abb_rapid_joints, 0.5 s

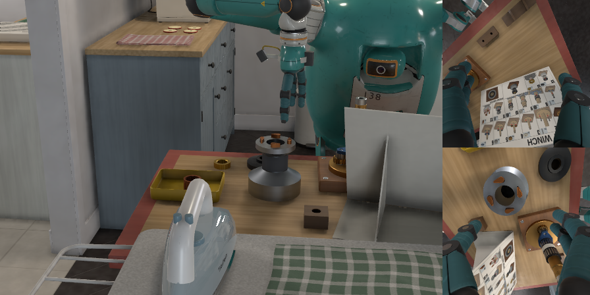R joints 102 90 -70 111 105 -92 -113, 445 -319 201, 0 0 -100, -93 36 0, 107, tips 0 -63 146, 12 62 146, -12 61 147. L joints 117 62 -65 95 -71 106 106, 479 151 303, 0 0 -100, 75 67 0, 126, tips 0 75 145, 12 -74 147, -12 -74 147. Torso joints 434. Camera 1777 -532 610, -93 4 -35, 4 100 0
T_ROB_R: MoveAbsJ [101.8,90.2,-70.1,111.4,104.9,-91.6,-113.2], vmax, fine, tool0;
T_ROB_R: g_MoveTo 106.9;
T_ROB_R: Set_thumb [0.0,-62.6,145.5];
T_ROB_R: Set_index [11.5,61.6,146.4];
T_ROB_R: Set_middle [-11.5,61.2,147.1];
T_ROB_L: MoveAbsJ [117.2,61.5,-64.6,95.3,-71.5,105.9,105.9], vmax, fine, tool0;
T_ROB_L: g_MoveTo 126.1;
T_ROB_L: Set_thumb [0.0,75.1,145.4];
T_ROB_L: Set_index [11.5,-74.1,146.5];
T_ROB_L: Set_middle [-11.5,-74.1,146.5];
Set_torso [434.1];

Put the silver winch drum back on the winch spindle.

T_ROB_R: MoveAbsJ [97.8,92.1,-75.8,109.0,101.0,-84.0,-119.6], vmax, fine, tool0;
T_ROB_R: g_MoveTo 107.2;
T_ROB_R: Set_thumb [0.0,-63.2,144.8];
T_ROB_R: Set_index [11.5,61.6,147.1];
T_ROB_R: Set_middle [-11.5,61.6,147.1];
T_ROB_L: MoveAbsJ [117.3,61.6,-64.6,95.4,-71.4,106.0,105.9], vmax, fine, tool0;
